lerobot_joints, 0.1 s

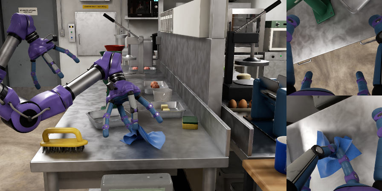R joints 36 -4 78 22 -152 -28, 643 -371 945, -8 -56 -83, 20 80 -56, 0, tips 0 -5 179, 116 0 177, 4 12 181, -116 0 177. L joints 30 -11 116 72 -158 143, 629 153 1092, 47 -23 -85, -37 -93 5, 195, tips 0 110 179, 110 0 179, 0 -110 179, -110 0 179. Camera -88 -1166 1308, 68 70 -22, 71 -70 0
{"right_j1.pos": 36.2, "right_j2.pos": -4.3, "right_j3.pos": 77.6, "right_j4.pos": 21.9, "right_j5.pos": -151.8, "right_j6.pos": -28.4, "right_grip.pos": 0, "right_thumb_x.pos": 0.0, "right_thumb_y.pos": -4.6, "right_thumb_z.pos": 178.9, "right_index_x.pos": 115.7, "right_index_y.pos": 0.0, "right_index_z.pos": 176.9, "right_middle_x.pos": 3.7, "right_middle_y.pos": 12.1, "right_middle_z.pos": 180.8, "right_ring_x.pos": -115.7, "right_ring_y.pos": 0.0, "right_ring_z.pos": 176.8, "left_j1.pos": 29.6, "left_j2.pos": -11.0, "left_j3.pos": 115.5, "left_j4.pos": 71.6, "left_j5.pos": -158.3, "left_j6.pos": 143.0, "left_grip.pos": 100, "left_thumb_x.pos": 0.0, "left_thumb_y.pos": 109.7, "left_thumb_z.pos": 178.8, "left_index_x.pos": 109.8, "left_index_y.pos": 0.0, "left_index_z.pos": 178.8, "left_middle_x.pos": 0.1, "left_middle_y.pos": -109.8, "left_middle_z.pos": 178.8, "left_ring_x.pos": -109.8, "left_ring_y.pos": 0.0, "left_ring_z.pos": 178.8}

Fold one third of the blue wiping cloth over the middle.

{"right_j1.pos": 35.5, "right_j2.pos": -3.6, "right_j3.pos": 75.7, "right_j4.pos": 18.7, "right_j5.pos": -149.7, "right_j6.pos": -30.3, "right_grip.pos": 0, "right_thumb_x.pos": 0.0, "right_thumb_y.pos": 8.4, "right_thumb_z.pos": 171.0, "right_index_x.pos": 115.9, "right_index_y.pos": 0.0, "right_index_z.pos": 176.8, "right_middle_x.pos": 0.2, "right_middle_y.pos": -10.6, "right_middle_z.pos": 167.0, "right_ring_x.pos": -116.5, "right_ring_y.pos": 0.0, "right_ring_z.pos": 176.3, "left_j1.pos": 29.6, "left_j2.pos": -10.9, "left_j3.pos": 115.5, "left_j4.pos": 71.7, "left_j5.pos": -158.2, "left_j6.pos": 143.0, "left_grip.pos": 100, "left_thumb_x.pos": 0.0, "left_thumb_y.pos": 109.8, "left_thumb_z.pos": 178.8, "left_index_x.pos": 109.9, "left_index_y.pos": 0.0, "left_index_z.pos": 178.8, "left_middle_x.pos": 0.1, "left_middle_y.pos": -109.9, "left_middle_z.pos": 178.8, "left_ring_x.pos": -109.9, "left_ring_y.pos": 0.0, "left_ring_z.pos": 178.8}
